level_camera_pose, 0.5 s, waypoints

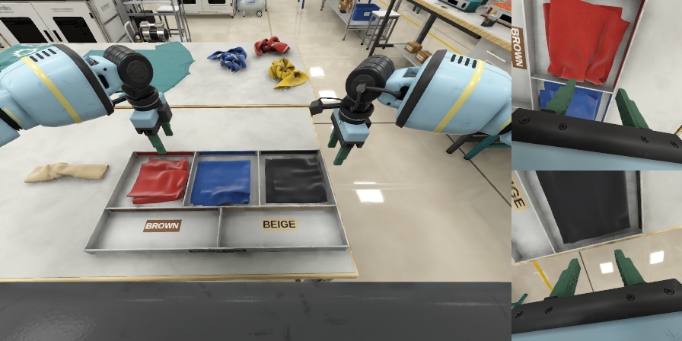R 220 405 380, 0 100 1, -1 -1 100, 56. L -264 402 424, 0 100 0, 0 0 100, 64. Base. Head 0 52. Camera 1361, 0 79 62, 100 0 0
R555601345500600501499499600056 L434601356500600500500500600064 B500500500 E500500

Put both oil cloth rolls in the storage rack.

B501519500
